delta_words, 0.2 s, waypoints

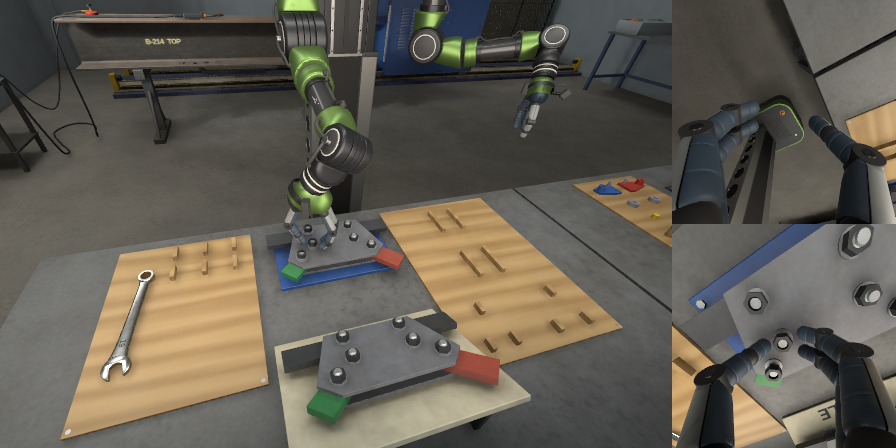R -34 480 527, 4 100 0, 99 -4 -14, 29, tips 0 -23 145, 12 22 147, -12 23 147. L 591 373 946, 0 100 1, -30 0 -95, 55, tips 0 37 146, 12 -35 146, -12 -36 146. Base. Camera 537, 2 63 77, 100 -4 0

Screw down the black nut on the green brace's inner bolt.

R left 1 away 1 ccw 36 tipleft 1 open 1t500499500i500501500m500500500 L right 0 tipaway 0 open 1i500500500m500500500 B500500500
